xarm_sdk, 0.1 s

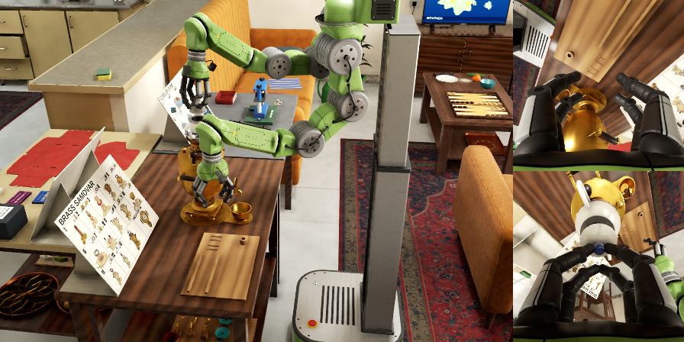R 577 130 445, 9 17 -98, -87 49 0, 10, tips 19 -12 146, 18 15 146, -18 6 145, -18 -5 146. L 471 353 220, 5 -8 -100, 84 55 0, 50, tips 18 33 147, 18 -33 147, -18 -33 147, -18 33 147. Base. Camera 102 1729 1111, 14 -86 -49, -99 -15 -2
right.set_servo_cartesian([576.7, 129.9, 444.6, 179.7, 11.4, -119.6])
right.set_gripper_position(70)
right.move_thumb(18.6, -11.8, 146.1)
right.move_index(18.4, 14.6, 146.2)
right.move_middle(-18.4, 5.8, 145.4)
right.move_ring(-18.4, -5.0, 145.5)
left.set_servo_cartesian([471.1, 352.8, 220.5, 180.0, 5.6, 123.1])
left.set_gripper_position(336)
left.move_thumb(18.2, 32.6, 146.9)
left.move_index(18.4, -33.3, 146.9)
left.move_middle(-18.4, -33.4, 147.1)
left.move_ring(-18.4, 33.2, 146.7)
base.move(0.0, 0.0, 0.0)

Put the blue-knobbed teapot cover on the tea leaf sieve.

right.set_servo_cartesian([577.2, 128.0, 435.6, 179.8, 11.3, -119.5])
right.set_gripper_position(0)
right.move_thumb(18.6, -0.7, 141.2)
right.move_index(18.4, -2.0, 139.2)
right.move_middle(-18.4, -8.1, 138.1)
right.move_ring(-18.4, 8.7, 138.2)
left.set_servo_cartesian([471.2, 352.8, 220.4, 180.0, 5.6, 123.1])
left.set_gripper_position(334)
left.move_thumb(18.1, 32.7, 146.9)
left.move_index(18.4, -33.5, 146.8)
left.move_middle(-18.4, -33.5, 147.0)
left.move_ring(-18.4, 33.5, 146.6)
